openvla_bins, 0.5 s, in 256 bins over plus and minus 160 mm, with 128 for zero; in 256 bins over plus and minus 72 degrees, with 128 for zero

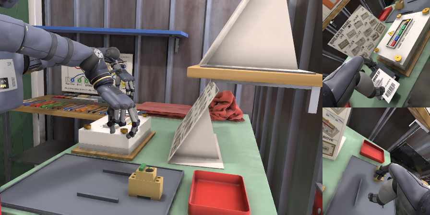R -114 68 800, -6 98 19, 87 14 -47, 48, tips 15 15 124, 23 78 125, 6 78 125, -10 40 66, -22 39 59. L -185 -57 1360, -6 98 19, -76 -17 63, 55, tips 15 -12 124, 24 -82 126, 6 -82 125, -10 -40 66, -21 -39 59. Base. Camera 1192, 5 -98 -19

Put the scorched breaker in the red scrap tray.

178 147 63 129 106 124 144 128 127 128 128 129 128 128 130 128 128 128 128 128 128 128 132 124 141 130 87 120 161 128 129 128 128 127 128 128 127 128 128 128 128 128 128 128 128 128 128
